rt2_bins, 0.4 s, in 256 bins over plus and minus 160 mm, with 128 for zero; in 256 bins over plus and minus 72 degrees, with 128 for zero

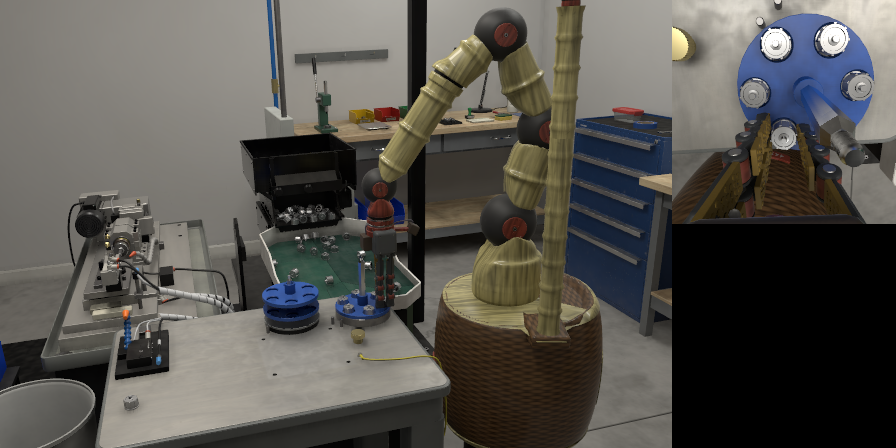R 327 23 55, 0 0 -100, 33 -94 0, 26. Base. Camera 275 1406 690, 11 -95 -31, -99 -10 -4

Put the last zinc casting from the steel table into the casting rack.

0 128 128 124 128 128 128 176 128 128 128
